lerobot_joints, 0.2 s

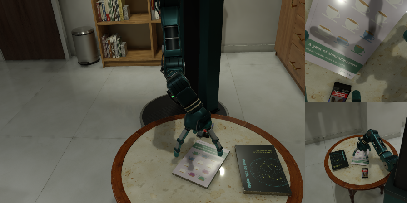R joints -52 41 68 33 -85 127, 373 470 506, 0 0 -100, 33 -94 0, 148, tips 0 -87 151, 75 43 151, -75 44 151. Torso joints 283. Camera 938 1012 1171, -50 -70 -52, -79 61 -7
{"j1.pos": -52.0, "j2.pos": 41.5, "j3.pos": 67.7, "j4.pos": 32.6, "j5.pos": -85.4, "j6.pos": 127.1, "grip.pos": 100, "thumb_x.pos": 0.0, "thumb_y.pos": -87.1, "thumb_z.pos": 151.3, "index_x.pos": 75.3, "index_y.pos": 43.5, "index_z.pos": 151.1, "middle_x.pos": -75.5, "middle_y.pos": 43.6, "middle_z.pos": 150.9, "t1.pos": 282.5}

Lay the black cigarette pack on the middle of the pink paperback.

{"j1.pos": -52.7, "j2.pos": 37.8, "j3.pos": 75.8, "j4.pos": 33.1, "j5.pos": -89.5, "j6.pos": 129.0, "grip.pos": 95, "thumb_x.pos": 0.0, "thumb_y.pos": -79.6, "thumb_z.pos": 152.7, "index_x.pos": 65.3, "index_y.pos": 37.5, "index_z.pos": 152.5, "middle_x.pos": -66.0, "middle_y.pos": 38.1, "middle_z.pos": 152.3, "t1.pos": 282.6}
